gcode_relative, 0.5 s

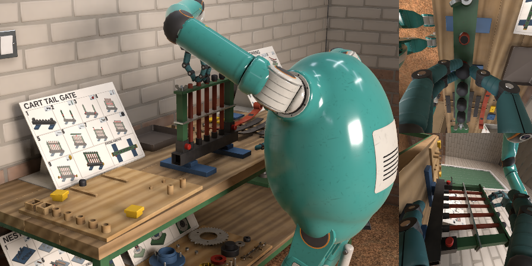R 287 -174 963, 23 95 21, -23 -16 96, 126, tips 0 -75 146, 12 74 147, -12 74 147. L 442 23 1164, -4 -3 -100, 100 2 -4, 11, tips 0 13 145, 12 -12 146, -12 -18 146. Base. Camera -721 1568 1523, 58 -77 -28, -80 -60 -1

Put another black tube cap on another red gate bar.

T2 G91 G1 X-0.4 Y-0.3 Z-3.5 A0.0 B0.0 C0.0 S0.0
